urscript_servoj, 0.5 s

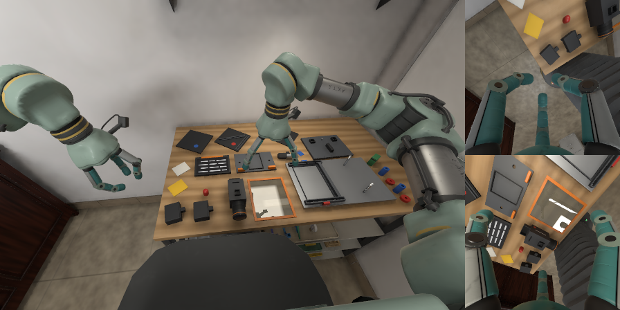R joints 90 36 -77 108 -132 128 27, 467 -154 979, 0 0 -100, -100 0 0, 142, tips 0 -88 143, 75 44 144, -76 44 143. L joints 102 61 -89 122 -106 103 -60, 403 243 997, 0 -22 -98, 1 -98 22, 36, tips 0 26 147, 22 -13 146, -23 -13 147. Torso joints 326. Base. Head -6 46. Camera 106 -7 1362, 69 -7 -72, -10 -100 0
servoj([1.5647, 0.6217, -1.3382, 1.8905, -2.3068, 2.2349, 0.4717]) # right
rq_move(0) # right
set_thumb([0.000, -0.088, 0.143]) # right
set_index([0.075, 0.044, 0.144]) # right
set_middle([-0.076, 0.044, 0.143]) # right
servoj([1.7725, 1.0611, -1.5473, 2.1223, -1.8472, 1.8061, -1.0527]) # left
rq_move(190) # left
set_thumb([0.000, 0.026, 0.147]) # left
set_index([0.022, -0.013, 0.146]) # left
set_middle([-0.023, -0.013, 0.147]) # left
set_torso([0.326])
set_base([0.000, 0.000, 0.0000])
set_head([-0.0996, 0.7987])

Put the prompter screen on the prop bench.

servoj([1.6366, 0.9312, -1.2951, 2.1140, -2.2099, 2.3098, 0.3635]) # right
set_index([0.076, 0.044, 0.144]) # right
set_middle([-0.075, 0.045, 0.144]) # right
servoj([1.7749, 1.0604, -1.5534, 2.1217, -1.8463, 1.8017, -1.0520]) # left
rq_move(189) # left
set_index([0.023, -0.012, 0.146]) # left
set_base([0.000, 0.000, 0.0003])
set_head([-0.0996, 0.7962])
